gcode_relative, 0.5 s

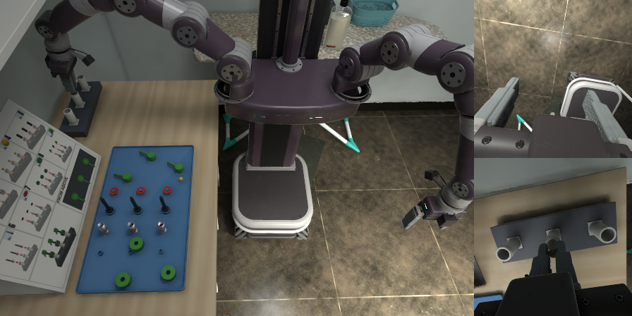R 29 -744 919, 1 -17 -99, -100 -3 0, 13. L 450 371 777, 0 0 -100, 0 -100 0, 94. Base. Camera 839 -183 1633, -59 0 -81, -1 100 1

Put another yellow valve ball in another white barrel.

T1 G91 G1 X0.9 Y-0.6 Z-8.3 A0.0 B0.0 C0.0 S9.7
